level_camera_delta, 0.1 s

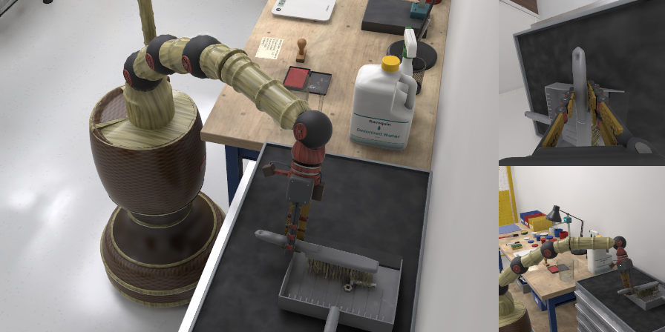R 70 1117 860, -16 90 -41, 25 44 86, 25. Camera 2141, -2 71 71, 100 2 0

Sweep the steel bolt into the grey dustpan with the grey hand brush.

R492500485499500499475
